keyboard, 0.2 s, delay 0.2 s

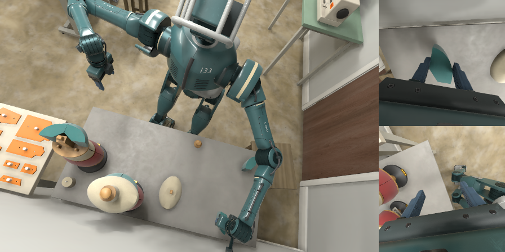R -246 787 488, 0 100 0, 33 0 94, 79. L 298 965 -107, 0 100 0, -87 0 49, 49. Base. Camera 1835, 14 93 34, 99 -15 0

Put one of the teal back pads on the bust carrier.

L> a11 r32 w25 q16 x11
